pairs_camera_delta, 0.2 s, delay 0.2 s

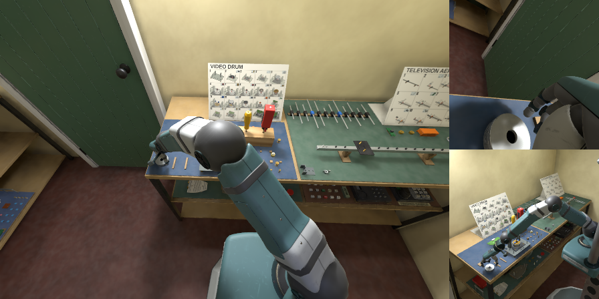R -298 38 845, -1 60 80, -71 -57 42, 47, tips 15 5 123, 15 89 124, 6 43 74. Base. Head 10 53. Camera 729, 0 -60 -80

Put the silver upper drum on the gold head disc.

position x=-3 y=+12 z=+15 rotation rx=+0.1 ry=-0.1 rz=-0.1 grip=+1 thumb thumb_x=+0 thumb_y=+0 thumb_z=+0 index index_x=+0 index_y=+0 index_z=+0 middle middle_x=+1 middle_y=+0 middle_z=+0 | head pan=-0.2 tilt=+0.0
